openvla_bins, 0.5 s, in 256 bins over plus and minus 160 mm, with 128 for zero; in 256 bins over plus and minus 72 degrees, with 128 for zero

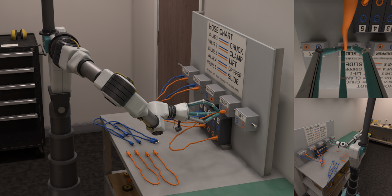R 310 66 2176, 95 3 31, -18 -76 62, 4, tips 0 -9 200, 8 5 200, -7 4 200. Base. Camera 1025, 1 -94 -34

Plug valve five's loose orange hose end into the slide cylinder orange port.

132 127 129 128 128 128 0 128 128 128 128 128 128 128 128 128 128 128 128
